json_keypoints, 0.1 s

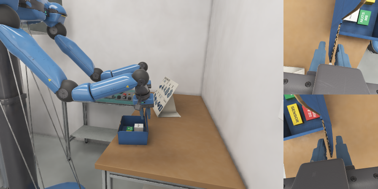R 656 -121 188, 14 37 -92, 99 -8 12, 23. L 657 190 187, 12 -37 -92, -99 -1 -12, 22. Base. Camera 636 -928 507, 0 97 -25, 100 1 3
{"right": {"points": [639.3, -165.5, 297.9, 635.1, -118.9, 185.4, 677.2, -122.3, 190.5]}, "left": {"points": [642.5, 234.6, 297.1, 635.6, 189.5, 184.1, 677.7, 190.2, 189.2]}, "base": [0.0, 0.0, 0.000]}

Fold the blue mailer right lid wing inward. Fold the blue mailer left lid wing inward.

{"right": {"points": [639.2, -165.3, 298.5, 646.6, -119.7, 187.3, 666.3, -121.5, 189.7]}, "left": {"points": [641.5, 234.5, 298.7, 645.5, 189.6, 187.0, 665.8, 189.9, 189.5]}, "base": [-0.1, -0.1, 0.000]}
